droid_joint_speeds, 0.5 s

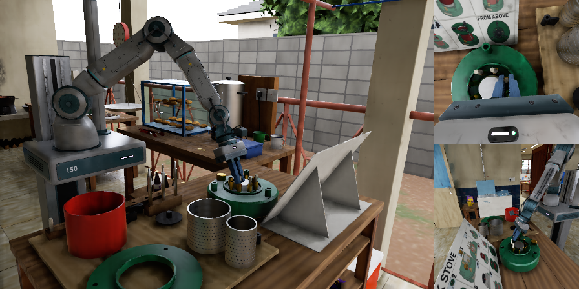R joints -56 47 -23 104 -6 11 50, 554 327 907, 45 1 -89, 0 -100 -1, 9. Torso joints 591. Camera 1156 -418 1279, -67 70 -26, 72 69 2

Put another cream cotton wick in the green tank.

[-0.02, 0.01, -0.02, 0.00, 0.00, 0.00, 0.01, 0.81, 0.000]
